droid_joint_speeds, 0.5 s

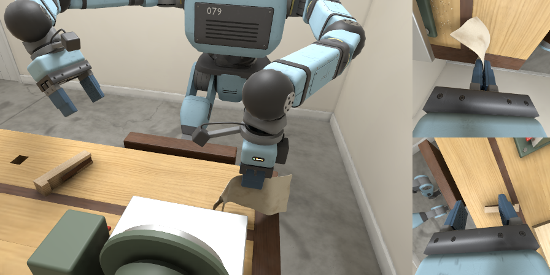R joints 91 38 -90 72 114 -67 134, 761 -236 1051, 14 53 -84, 97 -26 0, 64. L joints 84 6 -81 36 80 -90 119, 827 132 971, 0 0 -100, -100 0 0, 3. Torso joints 268. Camera 1216 106 1322, -81 -14 -57, -19 98 4

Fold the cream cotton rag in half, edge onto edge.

[0.00, 0.00, 0.00, 0.00, 0.00, 0.00, 0.00, 0.32, 0.00, 0.00, 0.00, 0.00, 0.00, 0.00, 0.00, 0.94, 0.000]
